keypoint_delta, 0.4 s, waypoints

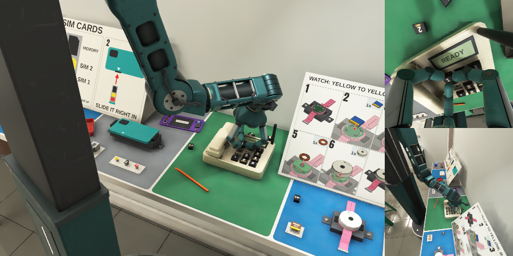R 154 697 819, -12 99 -7, 10 -6 -99, 17, tips 0 -18 137, 14 8 136, -14 8 136. Base. Camera 734, 0 61 79, 100 0 0

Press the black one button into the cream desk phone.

R500499500499501507501500493t500498500i504502500m498501500 B500500500
